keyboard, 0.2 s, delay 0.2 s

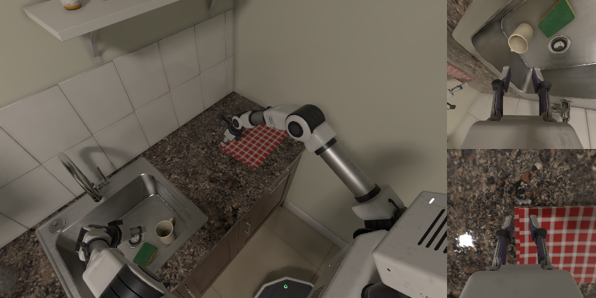R -16 860 780, -34 90 28, 64 0 77, 30. L -350 838 311, 20 89 42, -93 30 -19, 41. Camera 1835, -3 76 64, 100 3 0

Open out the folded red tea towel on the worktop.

L> d9 r9 w12 k3 q15 l8 x12
